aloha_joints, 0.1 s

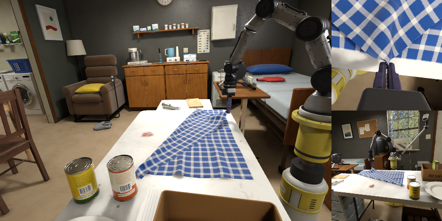R joints 45 26 24 103 0 26 -48, 280 -281 56, 0 0 -100, 4 -100 0, 2. Camera 476 694 419, 16 -93 -34, -99 -14 -6
[0.788, 0.451, 0.426, 1.805, 0.004, 0.456, -0.830, 0.02]

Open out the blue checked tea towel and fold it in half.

[0.770, 0.414, 0.372, 1.774, 0.009, 0.559, -0.825, 0.00]
